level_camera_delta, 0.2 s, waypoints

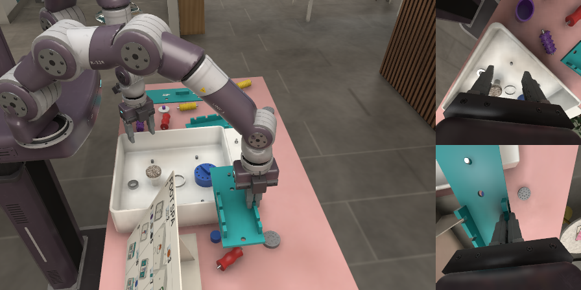R 85 665 556, 0 100 1, 99 0 14, 8. L -245 716 876, 0 100 0, 80 0 60, 61. Base. Camera 1637, 0 66 75, 100 0 0

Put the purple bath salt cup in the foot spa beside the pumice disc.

R500499500500500501493 L497502518500516500500 B500500500
